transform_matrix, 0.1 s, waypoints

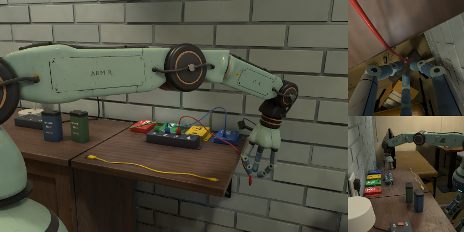R 467 -463 761, 1 19 -98, 44 -88 -17, 19, tips 0 -17 147, 15 9 146, -15 9 146. Base. Camera -417 -411 1159, 94 22 -26, 23 -97 1
matrix: 0.897 0.443 0.008 0.467 0.433 -0.881 0.190 -0.463 0.091 -0.167 -0.982 0.761; gripper: 0.019; thumb: 0.000 -0.017 0.147; index: 0.015 0.009 0.146; middle: -0.015 0.009 0.146
base: 0.000 0.000 0.000

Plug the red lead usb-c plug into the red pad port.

matrix: 0.896 0.444 0.009 0.466 0.434 -0.881 0.188 -0.460 0.092 -0.165 -0.982 0.757; middle: -0.015 0.009 0.147
base: -0.001 0.000 0.000
